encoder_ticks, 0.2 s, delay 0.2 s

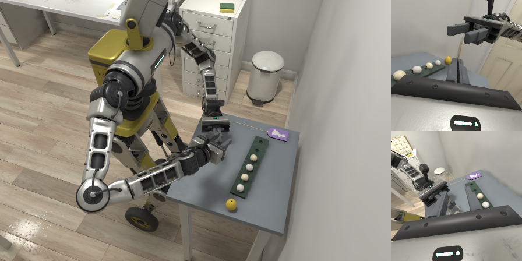R joints 38 67 -60 123 -62 24 -62, 388 -88 170, 28 90 -33, 96 -28 7, 42. L joints 20 35 -68 108 -145 -12 -1, 366 -61 110, 43 -90 10, -90 -43 4, 3. Torso joints 420. Base. Camera 534 -743 1021, -23 59 -77, 93 36 0
2480,2812,1368,3451,1338,2322,1345,42,2280,2448,1275,3279,399,1910,2036,3,420,0,0,2048

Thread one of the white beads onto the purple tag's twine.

2750,2637,1231,3315,1019,2594,1718,42,2277,2430,1278,3273,400,1920,2028,0,421,0,0,2048
